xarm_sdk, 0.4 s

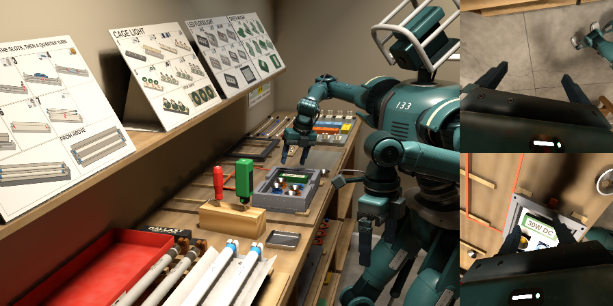R 331 -316 106, 19 -19 -96, -98 -12 -17, 64. L 405 516 183, -1 0 -100, -75 -66 0, 110. Base. Camera 854 1396 675, -16 -94 -29, -98 18 -2
right.set_servo_cartesian([330.6, -316.0, 106.4, -170.3, -12.1, -85.2])
right.set_gripper_position(492)
left.set_servo_cartesian([405.5, 516.4, 183.4, 179.8, 0.3, -48.6])
left.set_gripper_position(850)
base.move(0.0, 0.0, 0.0)

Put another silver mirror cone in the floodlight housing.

right.set_servo_cartesian([276.3, -382.6, 96.3, -166.0, 8.1, -99.4])
left.set_servo_cartesian([405.6, 517.0, 182.7, 179.8, 0.3, -48.6])
base.move(-0.1, 0.1, 0.0)
